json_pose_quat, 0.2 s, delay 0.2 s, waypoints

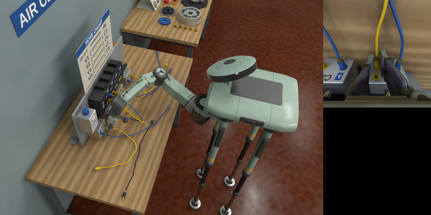R 760 202 51, 29 0 -96, -2 100 0, 15. Base. Camera 216 1169 1528, 15 -63 -76, -96 -28 4
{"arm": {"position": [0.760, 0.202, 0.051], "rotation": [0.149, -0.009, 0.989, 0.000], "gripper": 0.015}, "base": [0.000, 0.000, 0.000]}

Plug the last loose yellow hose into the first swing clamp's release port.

{"arm": {"position": [0.774, 0.202, 0.051], "rotation": [0.153, -0.009, 0.988, 0.001], "gripper": 0.000}, "base": [0.000, -0.001, -0.001]}
